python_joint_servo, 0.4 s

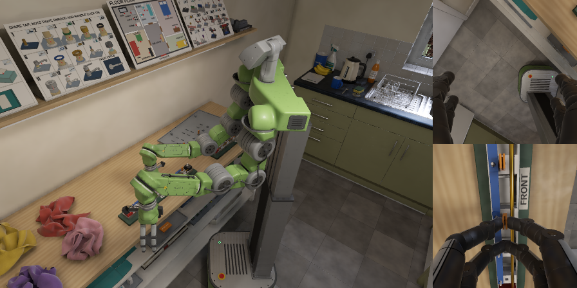R joints -23 20 23 62 132 131 15, 548 1 939, 1 0 -100, -76 65 0, 0, tips 18 -7 145, 18 8 145, -18 4 145, -18 -5 145. L joints 29 2 93 24 75 -165 136, 480 423 1146, 0 0 -100, 0 -100 0, 126, tips 18 74 147, 18 -74 147, -18 -74 147, -18 74 147. Torso joints 818. Base. Camera 311 1092 2068, -6 -80 -60, -100 4 5
right.servo_j([-0.402, 0.355, 0.394, 1.079, 2.306, 2.293, 0.268])
right.gripper.move(0.000)
right.move_thumb(0.018, -0.007, 0.145)
right.move_index(0.018, 0.008, 0.145)
right.move_middle(-0.018, 0.004, 0.145)
right.move_ring(-0.018, -0.005, 0.145)
left.servo_j([0.513, 0.032, 1.619, 0.414, 1.311, -2.878, 2.369])
left.gripper.move(0.126)
left.move_thumb(0.018, 0.074, 0.147)
left.move_index(0.018, -0.074, 0.147)
left.move_middle(-0.018, -0.074, 0.147)
left.move_ring(-0.018, 0.074, 0.147)
torso.move(0.818)
base.move(0.000, 0.000, 0.000)

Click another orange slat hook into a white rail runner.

right.servo_j([-0.402, 0.362, 0.371, 1.073, 2.330, 2.256, 0.292])
right.move_thumb(0.018, 0.020, 0.128)
right.move_index(0.018, -0.029, 0.119)
right.move_middle(-0.018, -0.033, 0.117)
right.move_ring(-0.018, 0.031, 0.118)
